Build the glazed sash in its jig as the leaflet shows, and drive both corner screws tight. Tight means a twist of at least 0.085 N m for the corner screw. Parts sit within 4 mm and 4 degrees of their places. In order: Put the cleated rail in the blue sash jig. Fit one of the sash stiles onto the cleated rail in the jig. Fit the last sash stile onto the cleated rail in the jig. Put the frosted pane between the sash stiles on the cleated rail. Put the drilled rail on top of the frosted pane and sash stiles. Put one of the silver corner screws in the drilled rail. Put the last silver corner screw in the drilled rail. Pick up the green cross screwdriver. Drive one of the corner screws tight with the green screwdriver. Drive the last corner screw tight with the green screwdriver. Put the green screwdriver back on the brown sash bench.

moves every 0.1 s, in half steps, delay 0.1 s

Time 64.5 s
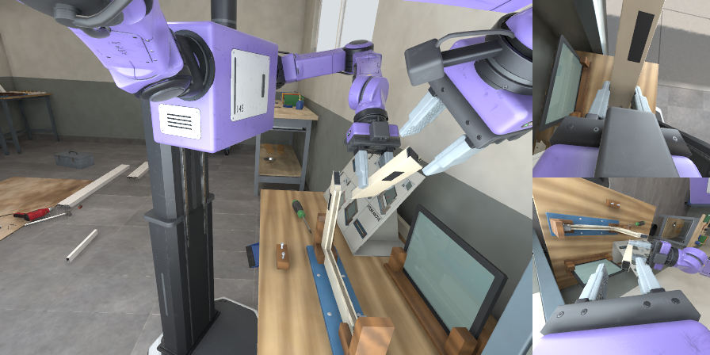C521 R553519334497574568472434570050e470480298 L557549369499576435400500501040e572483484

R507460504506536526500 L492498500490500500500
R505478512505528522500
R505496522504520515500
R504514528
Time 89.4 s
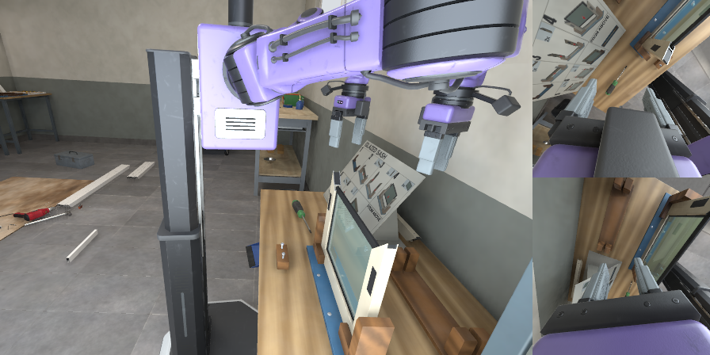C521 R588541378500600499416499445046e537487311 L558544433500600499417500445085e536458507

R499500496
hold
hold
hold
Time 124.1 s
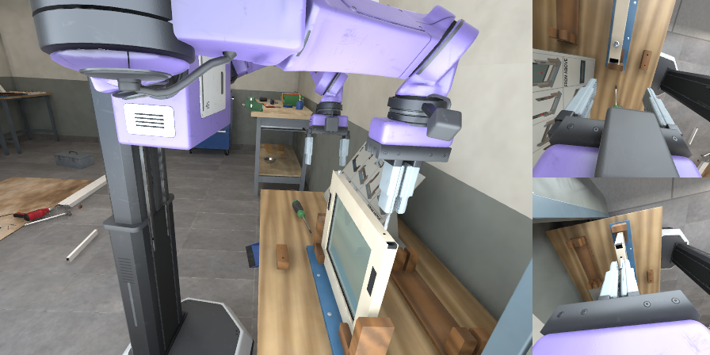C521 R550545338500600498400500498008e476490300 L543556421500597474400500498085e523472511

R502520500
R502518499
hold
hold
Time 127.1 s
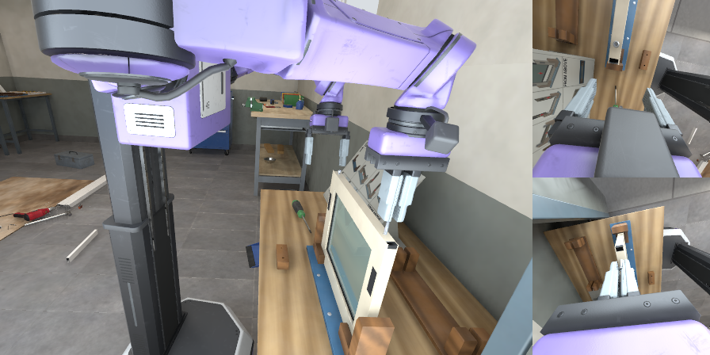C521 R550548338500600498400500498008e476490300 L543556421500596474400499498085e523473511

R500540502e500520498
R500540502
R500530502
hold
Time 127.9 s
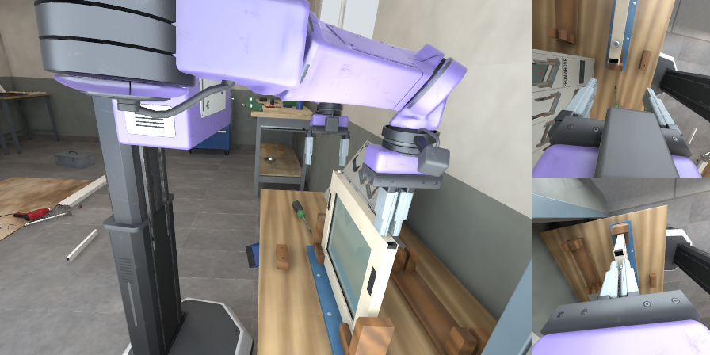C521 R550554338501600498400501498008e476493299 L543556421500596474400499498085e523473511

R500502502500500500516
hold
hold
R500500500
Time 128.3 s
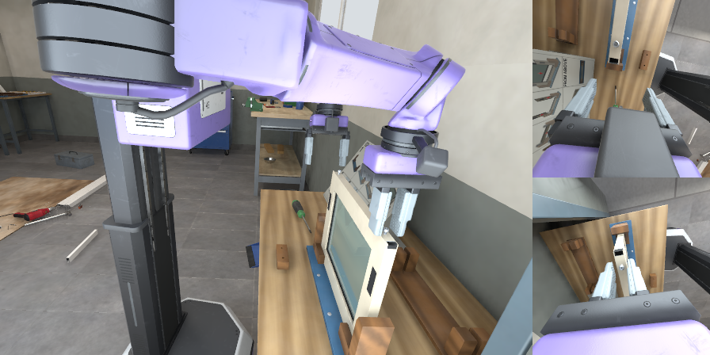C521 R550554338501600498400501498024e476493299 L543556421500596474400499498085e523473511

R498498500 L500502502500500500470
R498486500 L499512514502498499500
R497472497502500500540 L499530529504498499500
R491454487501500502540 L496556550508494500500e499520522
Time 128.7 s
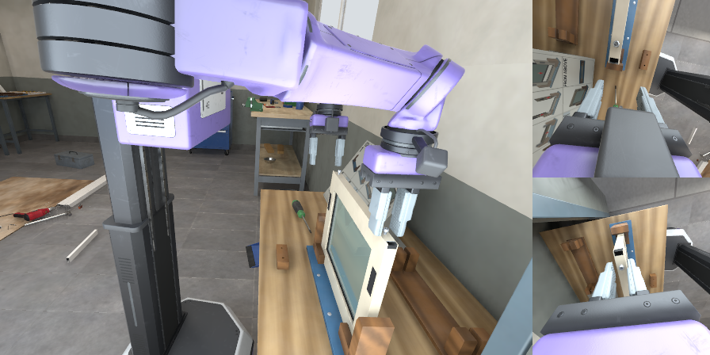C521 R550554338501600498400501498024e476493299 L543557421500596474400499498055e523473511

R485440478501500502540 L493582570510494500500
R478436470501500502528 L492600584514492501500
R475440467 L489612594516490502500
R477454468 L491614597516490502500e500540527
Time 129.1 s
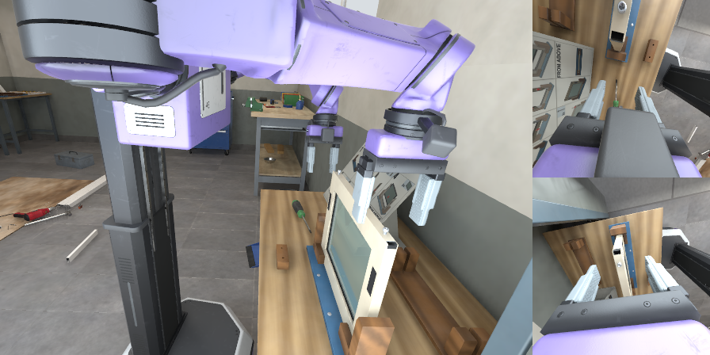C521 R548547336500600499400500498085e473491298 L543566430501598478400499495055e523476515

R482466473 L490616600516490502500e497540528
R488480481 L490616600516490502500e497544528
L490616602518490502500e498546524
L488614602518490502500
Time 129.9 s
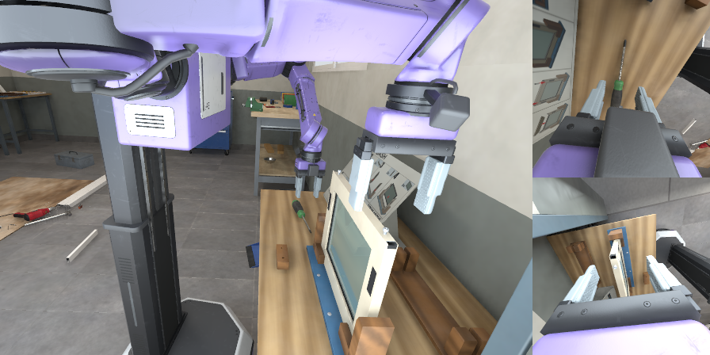C521 R545540331500600499400500498085e469490297 L540600459500600494401499485055e522489522

L494548542508496500500e501522504
L496528526e499518506
hold
hold
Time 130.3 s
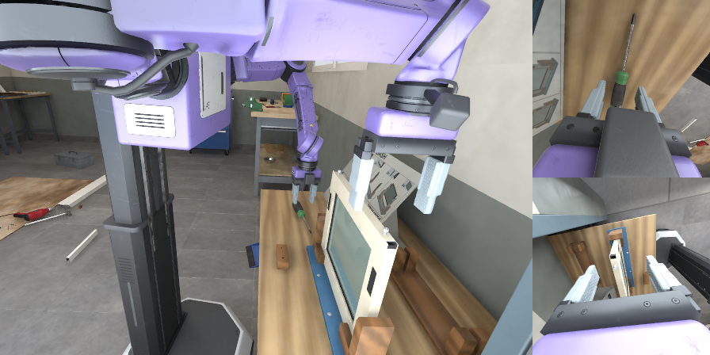C521 R545540331500600499400500498085e469490297 L539609467499600499402499482055e522492523

hold
hold
hold
L500518500500500500497
L499536498
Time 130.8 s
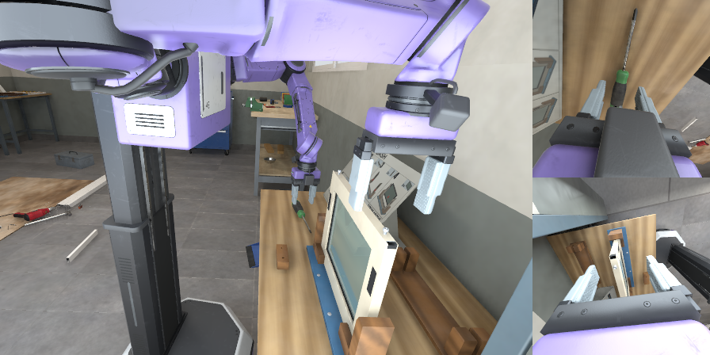C521 R545540331500600499400500498085e469490297 L539610467500600499402499482055e522493523

L497558497
L495568497
L496566499
L496556499
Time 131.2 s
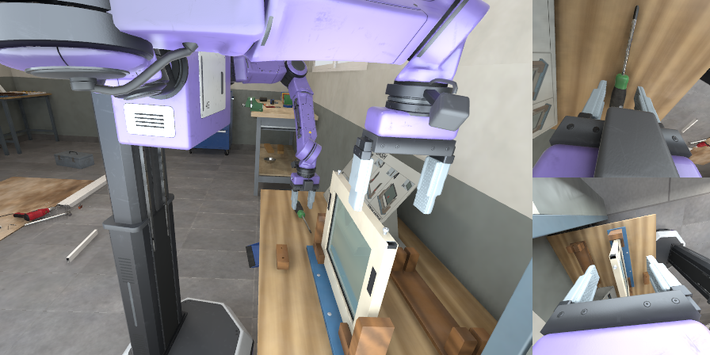C521 R545540331500600499400500498085e469490297 L538616467499600499402499482052e524497520

L498538500
hold
hold
hold
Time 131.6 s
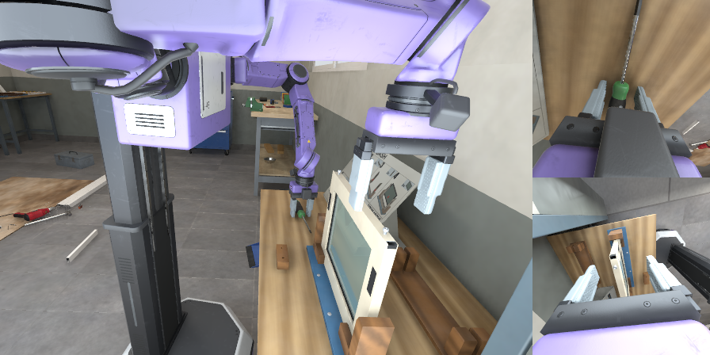C521 R545540331500600499400500498085e469490297 L538623467499600499402499482052e525502518

hold
L500500500500500500460
L500500500500500500460
L500500500500500500460
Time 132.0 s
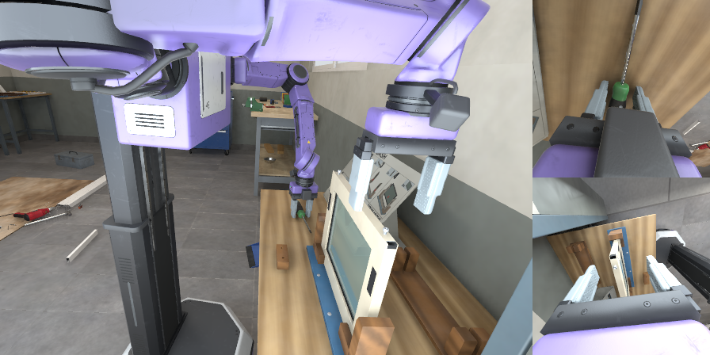C521 R545540331500600499400500498085e469490297 L538624467500600499402499482032e525502517

L498500501500500500490
L500496502500500500490e496504507
L500482502500500500490
L500464500
L500446500
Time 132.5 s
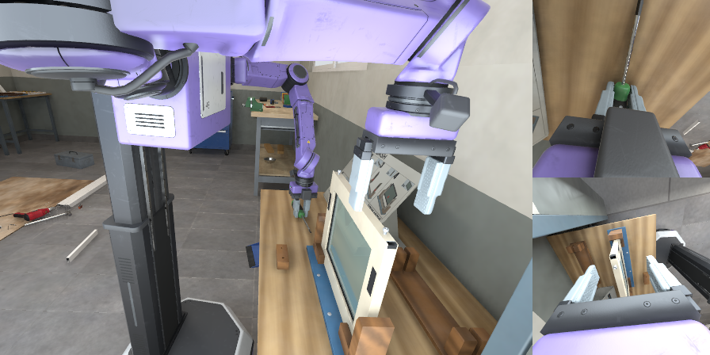C521 R545540331500600499400500498085e469490297 L538623467500600499402499482027e525502518

L502438500
L501442502
L501452502
L500468502
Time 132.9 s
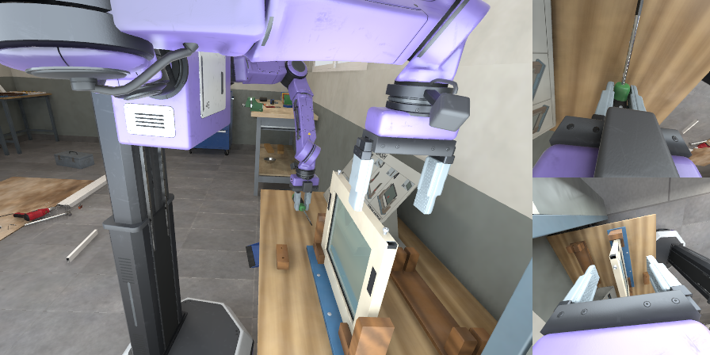C521 R545540331500600499400500498085e469490297 L538615467500600499402500482027e524496521

hold
L500492500
hold
hold
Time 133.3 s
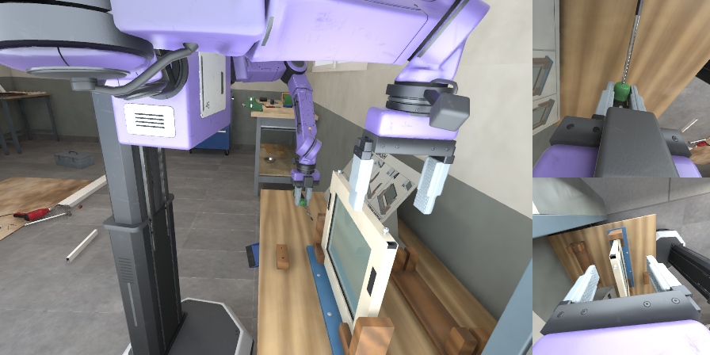C521 R545540331500600499400500498085e469490297 L538611467500600499402499482027e523494522

hold
R499492520501494496470 L500490500499494504500
R498484543499488494500 L500480498498486508500e493492513
R497472580499478487500 L503464497498476516500e490490516
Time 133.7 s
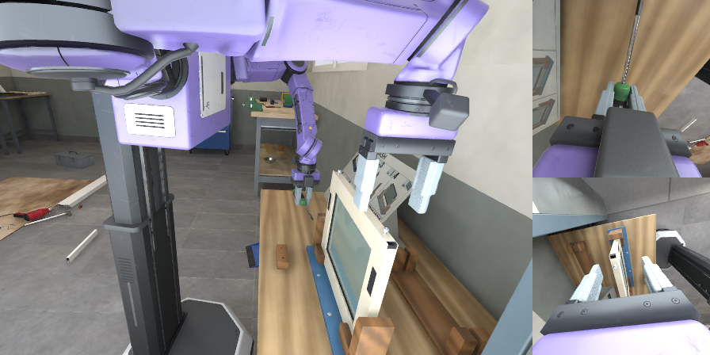C521 R545540331500600499400500497056e469490297 L538611467499600499402499481027e523493522

R496462610500470484500 L503452495497466522500e490484514
R496456633501464480500 L503442495496460526500e488478516
R498450644501460478500 L504436493495456528500e488476514
R499448648500458475500 L506434491495456528500e488480514
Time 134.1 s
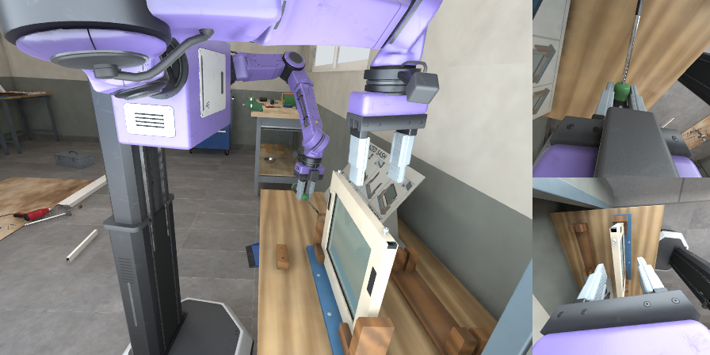C521 R545535347509600500402508483055e471488298 L539604467489599497407489465027e521491524

R500446650500456475500 L507432489495454528500
R498446652500456475500e560472539 L507432487495454528500
R496448653502458476500e563474544 L507434489495454528500
R492448652502458476500e566474551 L507432489495454530500
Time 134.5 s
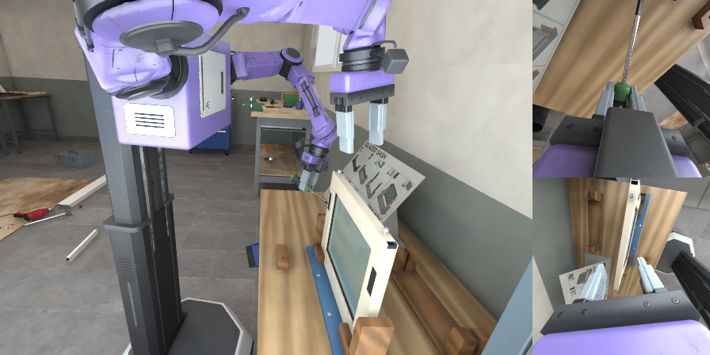C521 R545527369521598502410520462055e479483302 L540594465477597490420476445027e519488527

R491448654502458476500e566470557 L506432491495456530500
R489448656502456476500e568468566 L507430489495456530500
R488450660502456476500e568466574 L507430489495456528500
R486452661502456476500e567466582 L507428487495454528500
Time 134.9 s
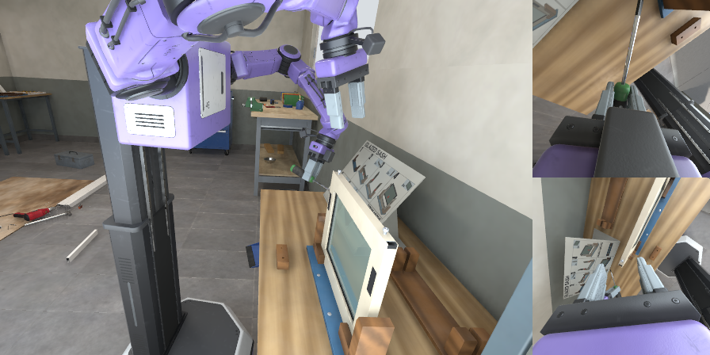C521 R544519391531595508423530444055e489479311 L541584464466592482439464429027e518485529

R482454660502458476500e563466587 L505426487495454528500
R481452654500458475500e559472588 L505428487495454528500
R483450648500458475500e554476591 L503430488495454530500
R487448647502458476500e549478594 L505432489495454530500
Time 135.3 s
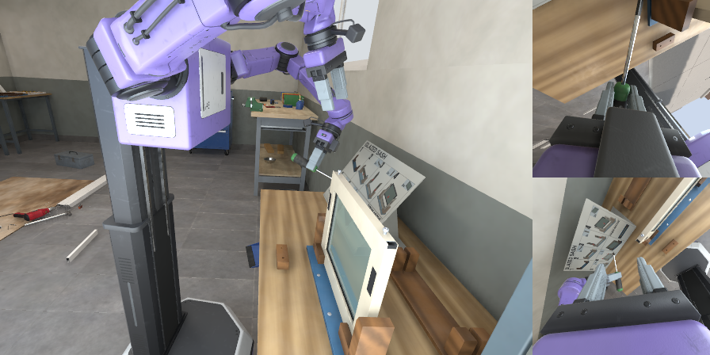C521 R541513414540590516441538429055e499474323 L542573462460587471463455419027e515483531

R491446646502458476500e544480597 L503432488495456530500
R495452639501462478500e538484596 L505430487495456528500
R496458625501466480500e532490588 L505432487495456528500
R497468598502474484500 L509432488495454528500
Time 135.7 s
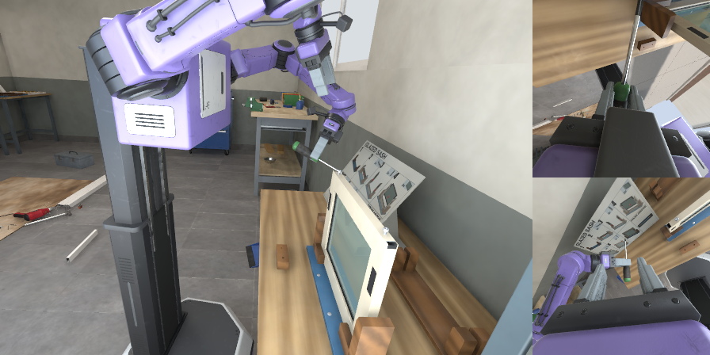C521 R540505435546585525462544419055e506470337 L542563460456580459490450414027e513481533

R497478571503480488500 L510434486495454528500
R500486543502488492500 L513432487495454530500
L513432487495454530500
L515430487495454528500
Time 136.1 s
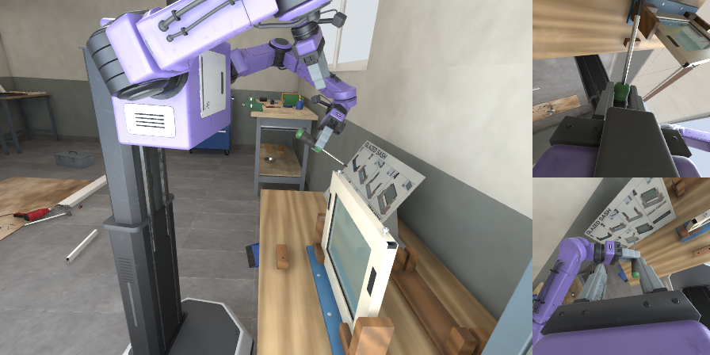C521 R539502446548582530473546415055e509469347 L544554458456572447517448416027e509479536

L515432489495454528500
L513432487495454528500
L513432487495456528500
L514430485493456527500
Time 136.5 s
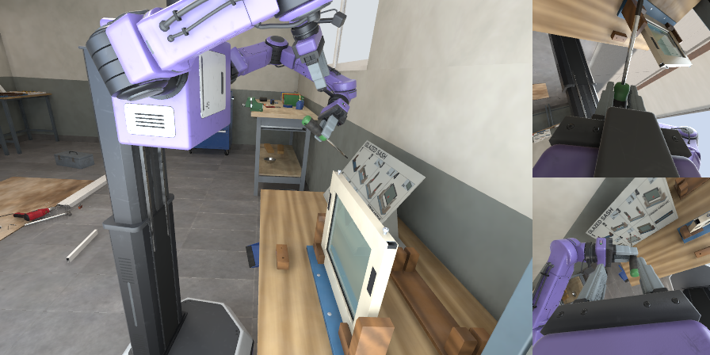C521 R540502447548582530474547415055e509469348 L546544456460565435544451425027e506477538

L515430487495456528500e470498523
L518430486495454528500e470498523
L518432486495454528500
L517436488494458525500
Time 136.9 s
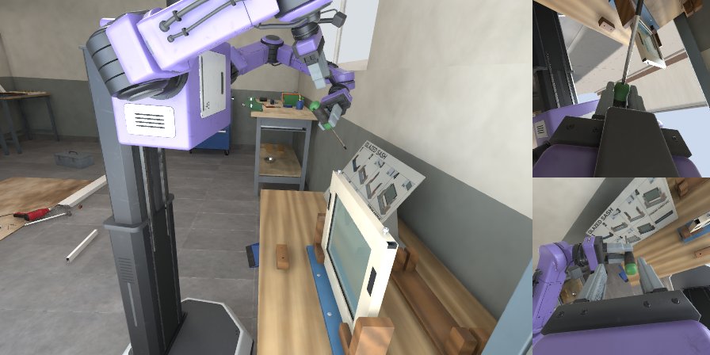C521 R540502447548582531474547415055e509469348 L548533454468558425566457438027e502476542

L514444491494462523500
L512456495495470519500
L507468498497478514500
L504482499
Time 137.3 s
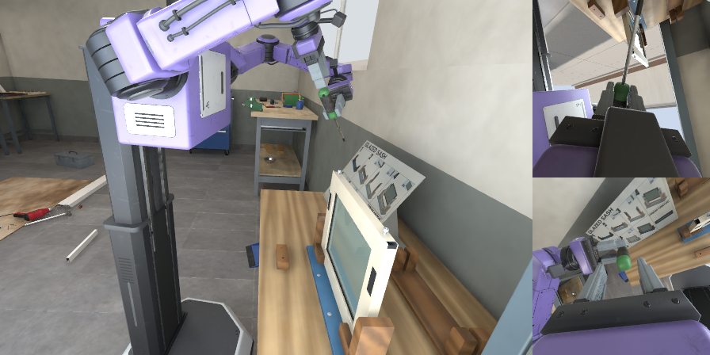C521 R540502447548582531474547415055e509469348 L551525453476553419581465454027e497475544

L502490499499494504500
hold
hold
hold
R509512506500500500495
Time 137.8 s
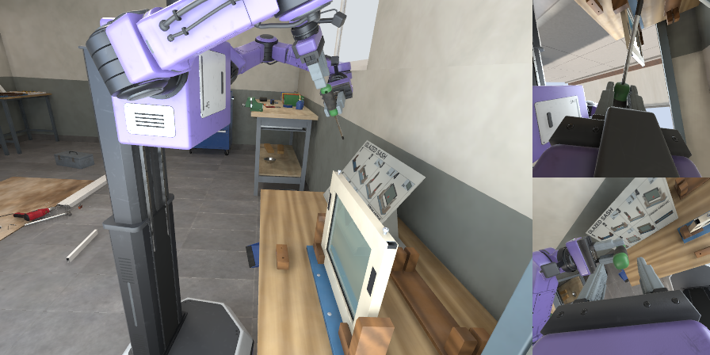C521 R540502447548582530474547415055e509469348 L551524453478552417584467457027e496475545

R518526512
R526542519
R532552522e518534521
R534558523e519538523
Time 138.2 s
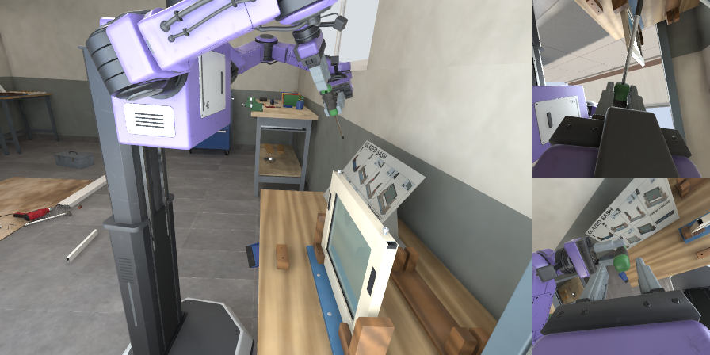C521 R541504448548582530474547415050e510471349 L551523453478552417584466457027e496475545

R534556521e517536523
R531550518e514532518
R523540514e511526515
R514526510e507518512
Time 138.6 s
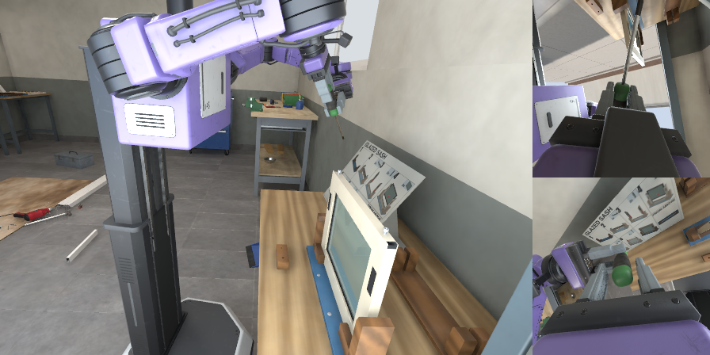C521 R547513452548582530474546415050e512476352 L551524453478552417584467457027e496475545

Re504510507
hold
R500502500
hold
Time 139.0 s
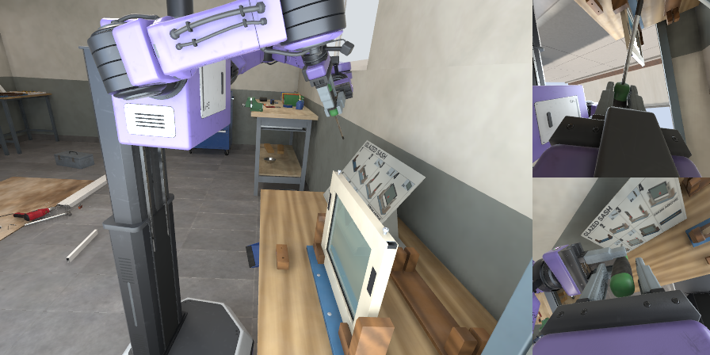C521 R548516453548582530474547415050e513478353 L551524453478552417584466457027e496475545

R500500500500500500460
R500500500498500500460
R500500500500500500467
hold
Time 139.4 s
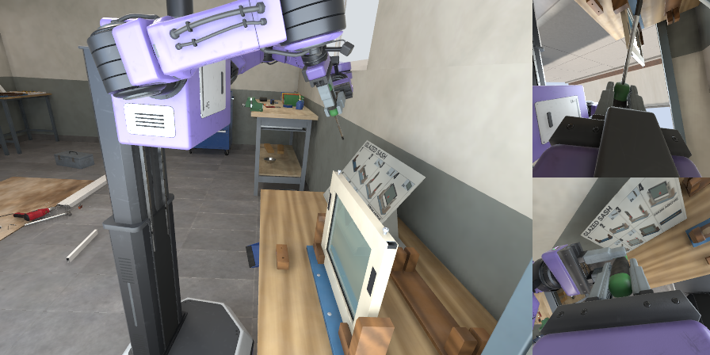C521 R548516453548582530474546415030e513478353 L551524453478552418584467456027e496475545

R500500500500502500500
hold
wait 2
L500500500500498500528
hold
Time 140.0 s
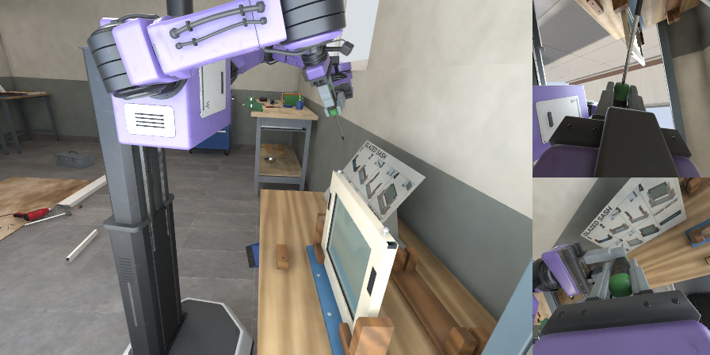C521 R548516453549582530474546415030e513478354 L551524453478552417584467456027e496475545

hold
hold
R498498500 L500498502
L504490515
R499498496500498500500 L511478531
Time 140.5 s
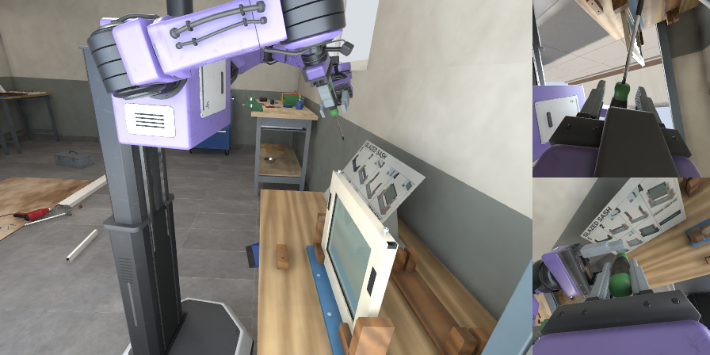C521 R548516453549582530474546415030e513478354 L551524453478552417584467457055e496475545

R500496482497494503500 L516466553
R501492463492488508500 L517458564
R501488436484480517500e493504461 L516462562
R501482412476474523500e489504450 L512468550
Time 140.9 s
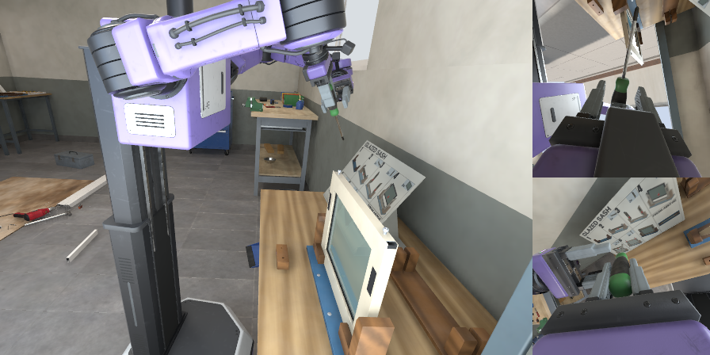C521 R549516451547583530475545414030e513478352 L553520459479552417584467457055e494475547

R501478393473468526500e485502443 L509480531
R500478381471466528500e483500442
R497482376470464530500
R498488374468464529500
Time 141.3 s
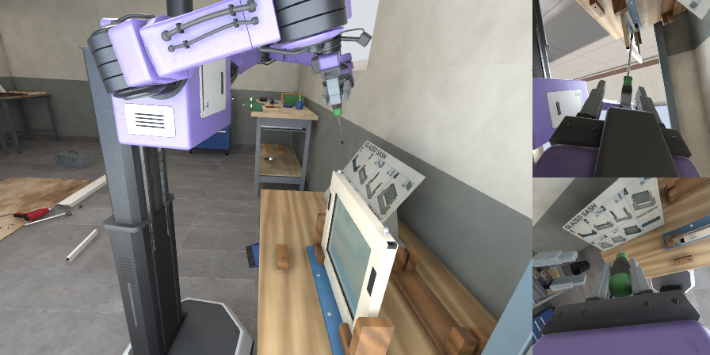C521 R549513438533591525483531407030e511478344 L555516465479552417584467457055e492475548

R498498372468464529500
R498506374468464529500e481498458
R498512380471466528500
R500512391473470526500
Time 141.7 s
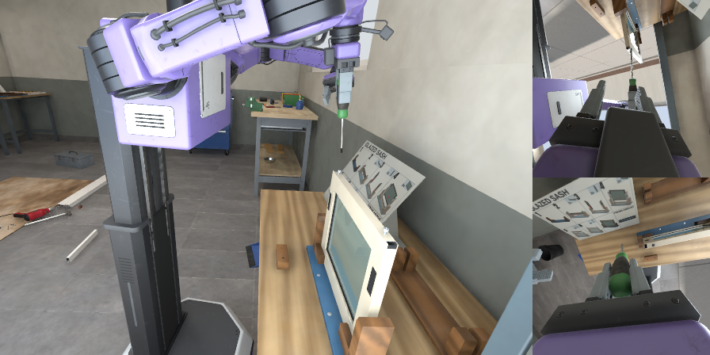C521 R549512419516598514497515401030e508477337 L555516466478552417584467457055e492475548

R501510412478476521500
R499506436484474515500
R499502463490448508500
R498502483493412504500e512532503
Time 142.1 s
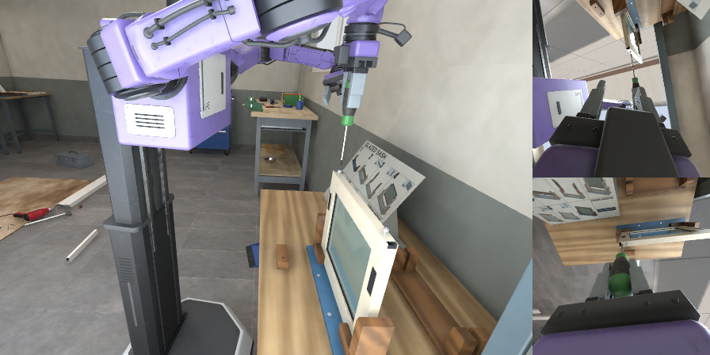C521 R549514405503600504510504401030e506477333 L555516465478552417584467457055e492475548

R499500494496382501500e518548509
R500500498498366501500
R502500500500360500500
R502500500500364500500
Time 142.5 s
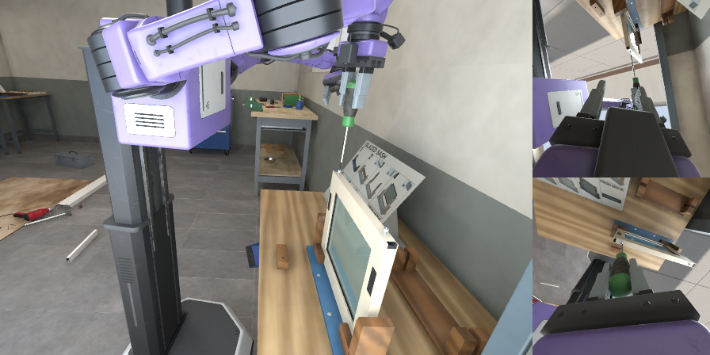C521 R549514403500600501557501418030e508482333 L555516465478552417584467457055e492475548

R500500500500398500500e508522508
R500500500500436500500
hold
hold
